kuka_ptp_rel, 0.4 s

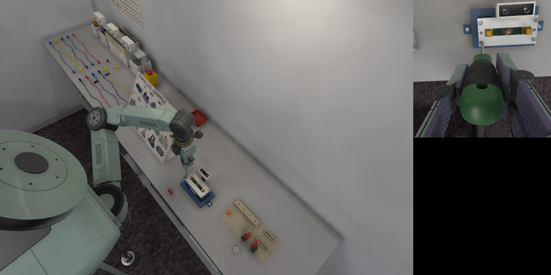R joints -61 109 57 120 56 106 -60, 560 -30 237, 0 0 -100, -16 -99 0, 30. Torso joints 612. Base. Camera 232 -424 1094, 45 39 -81, 68 -73 3

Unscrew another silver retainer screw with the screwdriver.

PTP_REL {A1 0.06, A2 0.12, A3 0.16, A4 -0.08, A5 -0.03, A6 0.03, A7 45.41}
GRIP(0.4)
